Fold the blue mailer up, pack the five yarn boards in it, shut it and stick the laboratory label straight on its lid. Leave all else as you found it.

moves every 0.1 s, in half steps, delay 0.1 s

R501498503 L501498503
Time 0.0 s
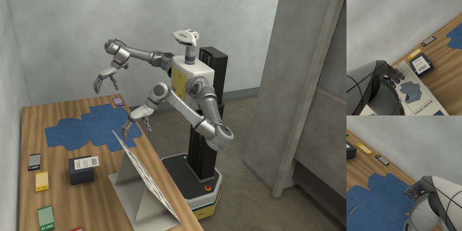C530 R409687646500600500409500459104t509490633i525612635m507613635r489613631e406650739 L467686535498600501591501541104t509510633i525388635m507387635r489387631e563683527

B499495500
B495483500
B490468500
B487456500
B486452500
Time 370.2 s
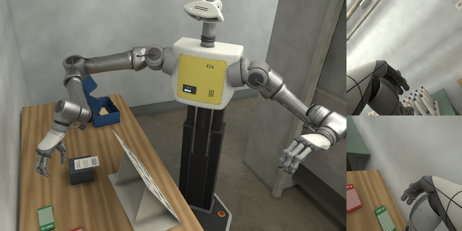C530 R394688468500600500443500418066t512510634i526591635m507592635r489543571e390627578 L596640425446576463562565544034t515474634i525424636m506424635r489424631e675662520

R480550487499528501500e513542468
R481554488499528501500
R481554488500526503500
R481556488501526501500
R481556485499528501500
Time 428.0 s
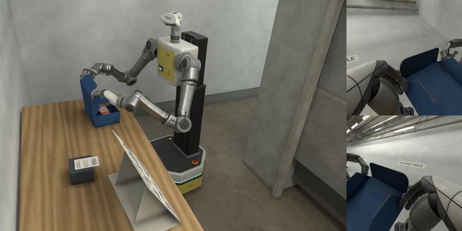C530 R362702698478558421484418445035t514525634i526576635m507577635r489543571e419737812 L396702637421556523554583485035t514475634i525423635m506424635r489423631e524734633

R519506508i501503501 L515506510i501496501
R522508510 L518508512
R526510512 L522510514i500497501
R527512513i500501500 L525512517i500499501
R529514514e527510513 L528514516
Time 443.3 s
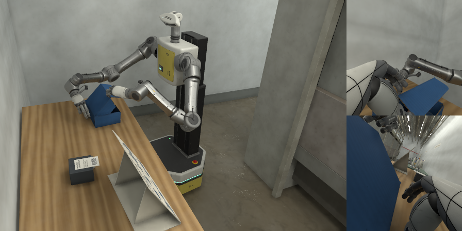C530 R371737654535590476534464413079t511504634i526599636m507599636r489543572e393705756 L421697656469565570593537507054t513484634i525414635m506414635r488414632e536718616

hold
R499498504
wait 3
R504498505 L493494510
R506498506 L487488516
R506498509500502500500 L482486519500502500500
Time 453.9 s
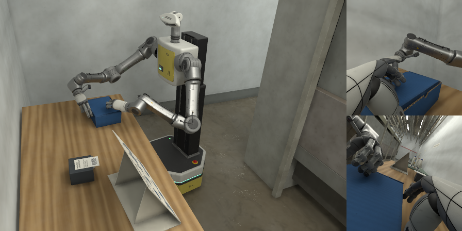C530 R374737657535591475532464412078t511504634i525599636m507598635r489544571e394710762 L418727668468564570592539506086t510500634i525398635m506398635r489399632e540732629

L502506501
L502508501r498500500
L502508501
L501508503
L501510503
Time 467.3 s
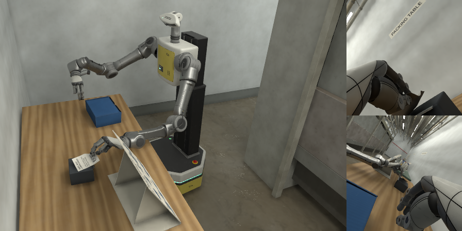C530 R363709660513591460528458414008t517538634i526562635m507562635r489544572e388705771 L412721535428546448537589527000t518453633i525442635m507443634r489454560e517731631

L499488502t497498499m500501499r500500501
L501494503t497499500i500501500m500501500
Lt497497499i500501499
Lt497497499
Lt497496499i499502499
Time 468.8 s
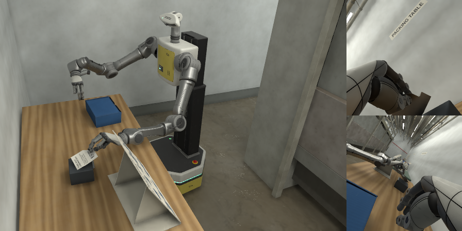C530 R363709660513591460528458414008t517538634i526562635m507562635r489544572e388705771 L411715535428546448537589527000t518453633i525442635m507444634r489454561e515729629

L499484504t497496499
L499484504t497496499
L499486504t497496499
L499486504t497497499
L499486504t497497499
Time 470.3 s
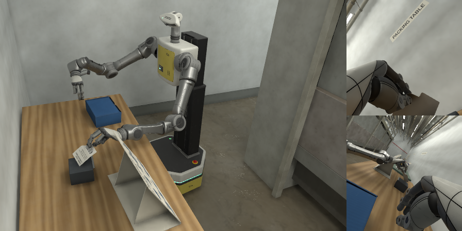C530 R363709660513591460528458414008t517538634i526562635m507562635r489544572e388705771 L410709535428546448537589527000t518453633i525441635m507444634r489454561e515728628

Lt498500500m499500500r500501502
Lt498500499r500501502
Lt498499499i500501500r500501502
Lt498499500m500499501
Lt498498500
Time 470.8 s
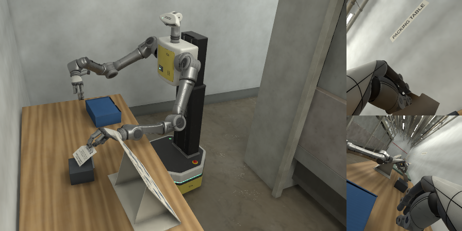C530 R363709660513591460528458414008t517538634i526562635m507562635r489544572e388705771 L410709535428546448537589527000t518454634i525442635m506444634r489455564e515728628

Lt498498499
Lt498498499m501501500
Lt498498499
L502492504t498498500
L503480509t498498500
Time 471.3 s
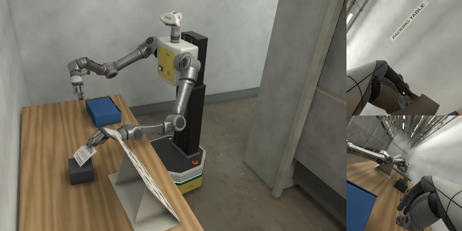C530 R363709660513591460528458414008t517538634i526562635m507562635r489544572e388705771 L410709535428546448537589527000t518454634i526442635m507443635r489456565e515728628

L503466517t498498499
L502462530498502499500t498498499i500502499
L500466540497504498500t498498499m499501499
L498474549494506498500t498498499
L496482557493506496500t498497500r500500501
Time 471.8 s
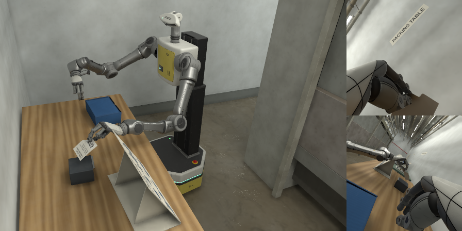C530 R363709660513591460528458414008t517538634i526562635m507562635r489544572e388705771 L410702541428546448538589526000t518454634i526442635m507443635r489456565e516729629

L492490562492506494500t498497500m500501500
L489492564492508494500t498497499
L487494566492508494500t498498499
L487492570492508494500t498498499
L486494572493508496500t498498499
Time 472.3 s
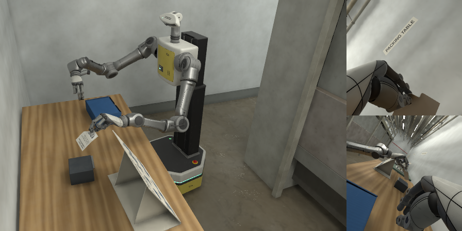C530 R363709660513591460528458414008t517538634i526562635m507562635r489544572e388705771 L408700556427546449543588517000t518453634i526442635m506443635r489456566e520733632

L485494574493508496500t498497499
L485494574492508494500t498497499
L485496574492508494500t498497499
L486496572493510496500t498498499
L485496569493510496500t498498499
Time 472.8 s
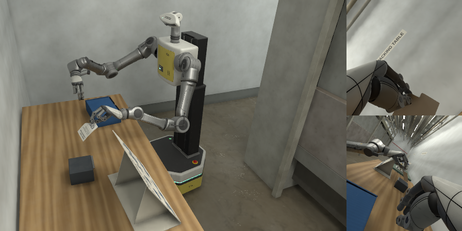C530 R363709660513591460528458414008t517538634i526562635m507562635r489544572e388705771 L404699575426546450548587508000t518453634i526442635m506444635r489456566e522737638

L487496566493508496500t498497499
L487498566493506496500t498497499
L487498566493506496500t498497499
L489496567495506497500t498497499
L489498567495506497500t498497499
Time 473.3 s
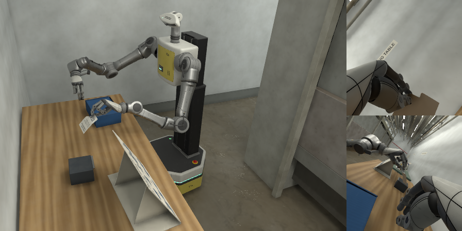C530 R363709661513591460528458414008t517538634i526562635m507562635r489544572e388705771 L400699593425546452552585500000t518453634i526442635m506444635r489456566e522740642

L491502568495506497500t498497499
L492502567493506496500t498497499
L491502568493506496500t498497499
L489502567495506497500t498497499
L489504567495506497500t498497499
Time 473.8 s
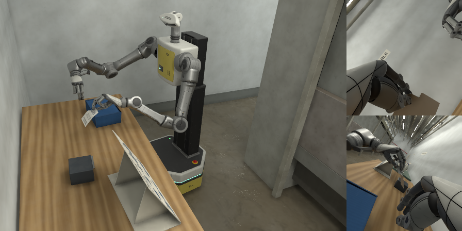C530 R363709661513591460528458414008t517538634i526562635m507562635r489544572e388705771 L398700610424546453555583493000t518453634i526442635m506444635r489456566e520743648

L489504567493506496500t498497499
L490504565493506496500t498497499
L491504561496506495500t498497499
L492504552498506496500t498497499
L495502540497504498500t498497499
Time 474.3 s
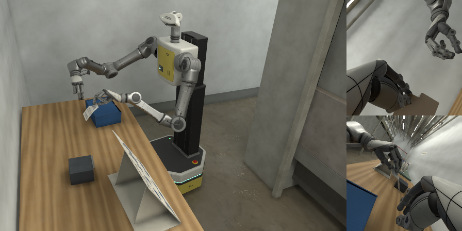C530 R363709661513591460528458414008t517538634i526562635m507562635r489544572e388705771 L395701627424547455558580486000t518453634i526442635m506444635r489456566e518746655

L497502529t498497499
L499500516498502499500t498497499
Lt498497499
Lt498497499
Lt498497499
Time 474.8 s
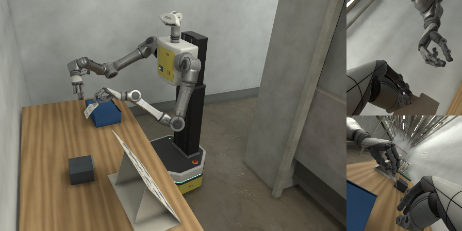C530 R363709661513591460528458414008t517538634i526562635m507562635r489544572e388705771 L394702634424547455559579483000t518453634i526442635m506444635r489456566e517746657

Lt498497499
Lt498497499
L503500499t498497499
Lt498497499
Lt498497499
Lt498497499
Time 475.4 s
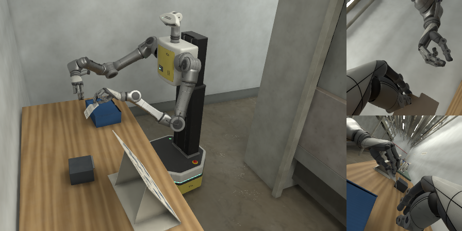C530 R363709661513591460528458414008t517538634i526562635m507562635r489544572e388705771 L394702634424547456559579483000t518453634i526442635m506444635r489456566e518746657

Lt498497499
Lt498497499
Lt498497499 B499497501
Lt498497499 B495488503
Lt498497499 B490476506
Lt498497499 B485464509
Lt498497499 B481454511
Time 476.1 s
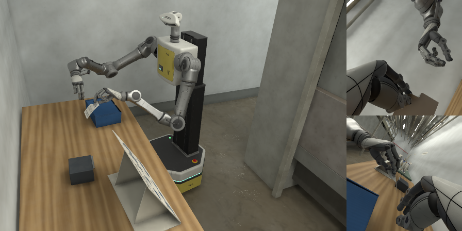C530 R363709662513591460529458414008t517538634i526562635m507562635r489544572e387705775 L394703635424547455559579484000t518453634i526442635m506444635r489456566e518746662

Lt498497499 B478446513
Lt498497499 B476441514
Lt498497499 B476439515
Lt498497499 B476441514
Lt498497499 B477444513
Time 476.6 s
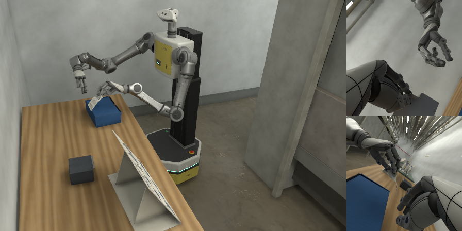C530 R361709687515591461533458416008t517538634i526562635m507562635r489544572e380705798 L393702661426547451559579486000t518453634i526442635m506444635r489456566e516746692

R503498500500502500500 Lt498497499 B480451512
Lt498497499 B484459510
R502500497500500500500 Lt498497499 B488470507
Lt498497499 B492482504
Lt498497499
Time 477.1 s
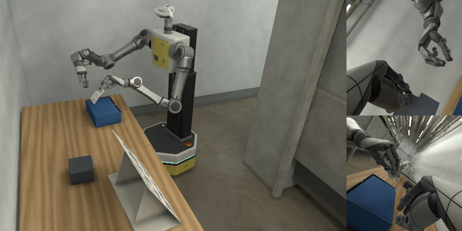C530 R358709706517590461536457417008t517538634i526562635m507562635r489544572e373705818 L391702682428547448560579488000t518453634i526442635m506444635r489456566e513746717

Lt498497499
Lt498497499
Lt498497499
Lt498497499
L502496504t498497499
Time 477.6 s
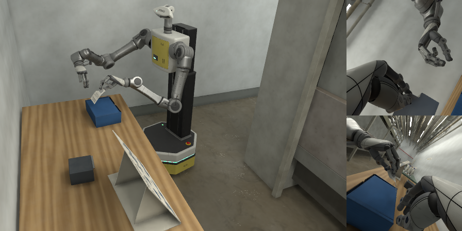C530 R358709707517591461536458417008t517538634i526562635m507562635r489544572e372705819 L392702683428547448560579489000t518453634i526442635m506444635r489456566e513746719

Lt498497499
Lt498497499
Lt498497499
Lt498497499
Rt500499500i500501500m500501500 Lt498497499
R507498495502500501500t499496500i500505500m500505500 L503500503499500502500t498497499
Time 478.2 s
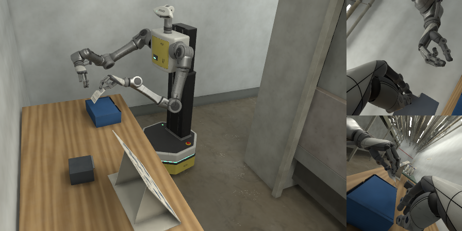C530 R358709707517591461536457417008t517538634i526562635m507562635r489544572e372705819 L392702683428547448560579489000t518453634i526442635m506444635r489456566e513746719

R510500488506502502500t499493500i500508500m500508500 L503504503t498497499
R513500477507502504500t498490500i500510500m500510500 L504510501496502502500t498497499
R516502471509502505500t498490500i500510500m500510500 L506512502495502503500t498497499
R520502470512504504500 L506514502493502505500t498497499
R521502471513504506500m500503500 L505512504493502505500t498497499
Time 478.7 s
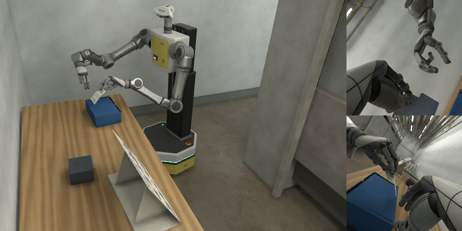C530 R360710703515593466536462415029t515528634i526573635m507574635r489544572e373703815 L392704683427545448559580486000t518453634i526442635m506444635r489456566e515747720

R522502469512502507500 L505512504492502504500t498497499
R522504469511502506500 L506512502492502504500t498497499
R521504468511504506500 L506512502493502505500t498497499
R521502465512504504500 L507512504495502503500t498497499
R521502465512504504500 L506512505495502503500t498497499
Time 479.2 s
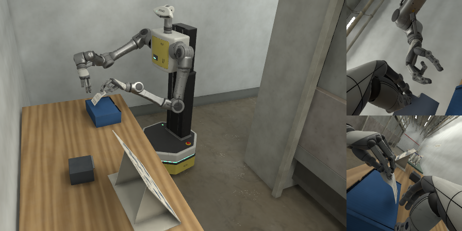C530 R366712694509597477535475410036t514525634i526577635m507577635r489544572e374698806 L393708684425538446555581480000t518453634i526442635m506444635r489456566e518749724

R519504467511504506500 L505514504493502505500t498497499
R518506468512504507500 L505514504493502505500t498497499
R520504470512502507500 L505512504495502503500t498497499
R518500471511502506500 L506512502495502503500t498497499
R516502474509502505500 L506512502495502503500t498497499
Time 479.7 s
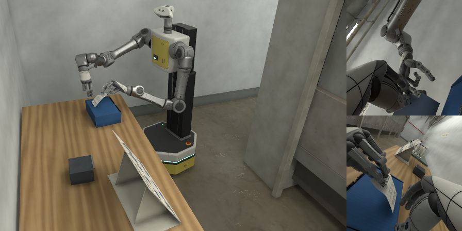C530 R370713685504599488533487407036t514525634i526577635m507577635r489544572e377692795 L394711684422532446552582475000t518453634i526442635m506444635r489456566e520751729

R512500479507502504500 L503508503495502503500t498497499
R510500485506502502500 L500504503t498497499
R505498494 L500502503t498497499
R503498500 Lt498497499
Lt498497499
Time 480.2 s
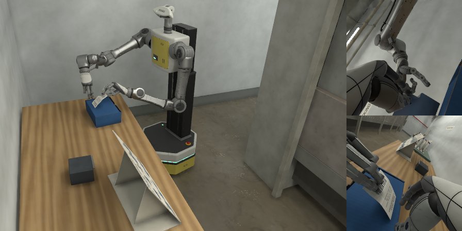C530 R372714680503600494532493406036t514525634i526577635m507577635r489544572e380688788 L395714684421529446550582472000t518453634i526442635m506444635r489456566e521752731

Lt498497499
L502498501t498497499
L502500501t498497499
L500502500497502500500t498497499
L499504502t498497499
L497504500500500500500t498497499
L500504503502500501500t498497499
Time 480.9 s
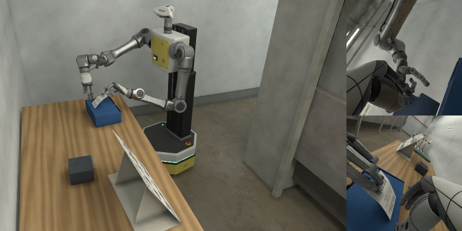C530 R372714680502600493532493406036t514525634i526577635m507577635r489544572e380688788 L394714684421529446550582471000t518453634i526442635m506444635r489456566e522751730

L503504503499500502500t498497499
L505504504497500503500t498497499
L505504504497500503500t498497499
L506504505497500503500t498497499
L506506505497500503500t498497499
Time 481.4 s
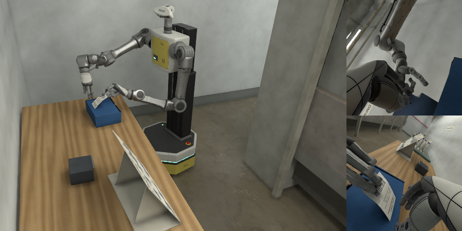C530 R372714680502600493532493406036t514525634i526577635m507577635r489544572e380688788 L395716684420527446548582470000t518453634i526442635m506444635r489456566e522752733

L505506504499500504500t498497499
L503506503499500504500t498497499
L503504503t498497499
L503502503t498497499
Lt498497499
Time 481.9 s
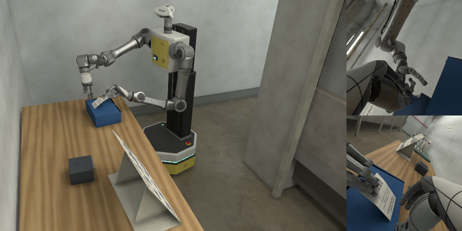C530 R372714680502600493532493406036t514525634i526577635m507577635r489544572e380688788 L396718685420524446546583469000t518453634i526442635m506444635r489456566e522753737

Lt498497499
Lt498497499
Lt498497499
Lt498497499
R507500498 L502502501499500502500t498497499
R511502493502500501500 L502506504t498497499
R517506488 L502508504t498497499
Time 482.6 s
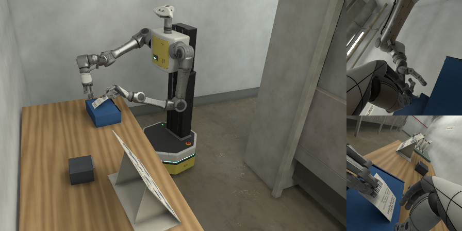C530 R373714680502600494532493406036t514525634i526577635m507577635r489544572e381688788 L396718685420523445545583469000t518453634i526442635m506444635r489456566e522753737

R521508484503498503500 L502506504499500502500t498497499
R521512484 L503504503t498497499
R521514484503498503500 L503504503499500502500t498497499
R519518487 L503506503t498497499
R516516490502500501500 L503506503t498497499
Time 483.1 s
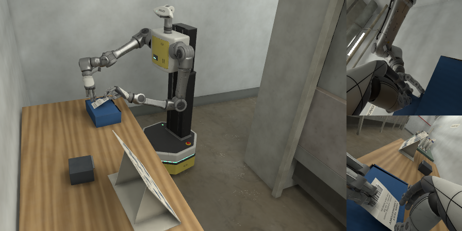C530 R378718675501600497534496406036t514525634i526577635m507577635r489544572e384687783 L396720685419522445545584468000t518453634i526442635m506444635r489456566e522754740

R513518493 L503504503t498497499
R511518496 L503502503499500502500t498497499
R508516496 L502502501t498497499
R506512499 Lt498497499
Lt498497499
